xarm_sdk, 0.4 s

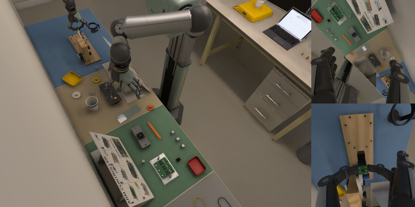R 477 -528 1027, -6 1 -100, -100 0 6, 14, tips 0 -18 128, 23 85 143, 0 14 131, -23 79 145. L 559 363 1364, 0 0 -100, 77 -63 0, 126, tips 0 76 145, 23 -74 147, 0 -74 147, -23 -74 147. Base. Camera 801 884 2160, -35 -41 -84, -84 54 8
right.set_servo_cartesian([476.9, -528.0, 1027.3, 176.3, 0.6, -89.9])
right.set_gripper_position(96)
right.move_thumb(0.0, -17.7, 128.0)
right.move_index(23.0, 84.7, 142.7)
right.move_middle(0.0, 14.3, 130.9)
right.move_ring(-23.0, 78.7, 144.8)
left.set_servo_cartesian([559.1, 363.4, 1364.2, 179.9, 0.1, 50.7])
left.set_gripper_position(850)
left.move_thumb(0.0, 75.7, 144.9)
left.move_index(23.0, -74.1, 146.5)
left.move_middle(0.0, -74.1, 146.5)
left.move_ring(-23.0, -74.1, 146.5)
base.move(0.0, 0.0, 0.0)

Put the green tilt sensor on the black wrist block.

right.set_servo_cartesian([477.0, -528.3, 1026.4, 176.3, 0.6, -89.9])
right.set_gripper_position(159)
right.move_thumb(0.0, -24.4, 128.6)
right.move_index(23.0, 88.2, 140.4)
right.move_middle(0.0, 20.8, 130.4)
right.move_ring(-23.0, 84.7, 141.8)
left.set_servo_cartesian([559.3, 363.1, 1364.2, 179.9, 0.1, 50.7])
base.move(0.2, 0.0, 0.0)
